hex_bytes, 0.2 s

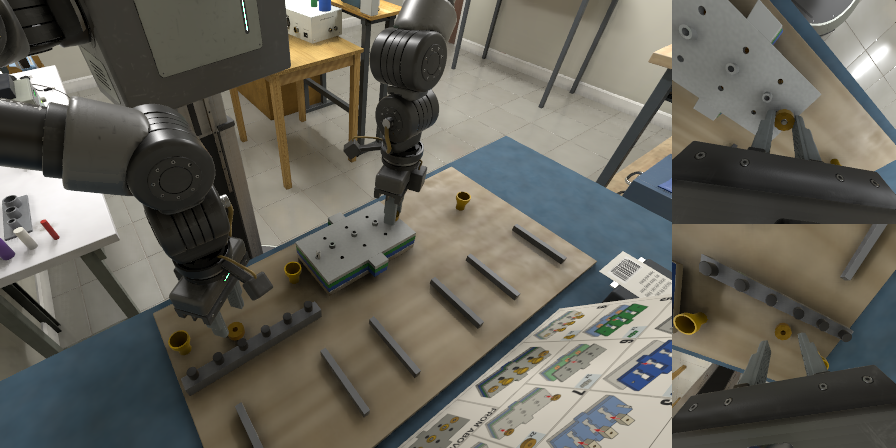R -165 486 291, 0 100 0, -28 0 -96, 40. L 107 483 511, 0 100 0, 45 0 90, 25. Camera 554, 0 71 71, 100 1 0

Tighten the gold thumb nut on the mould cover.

800800800800800800A3F800800800800800800FFE
